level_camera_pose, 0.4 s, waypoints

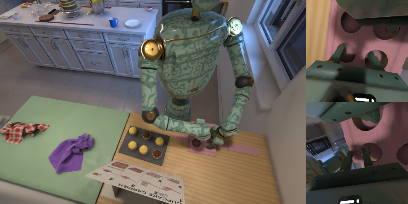R 256 888 491, 13 77 62, -16 63 -76, 30. L 315 924 395, -31 95 7, 21 0 98, 70. Base. Camera 940, -3 79 62, 100 4 0
R564722373513577562484563424030 L579731349469595507521500598070 B500500500

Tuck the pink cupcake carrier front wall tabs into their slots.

R565723374516563576487577438030 L579733349470595506521500598069
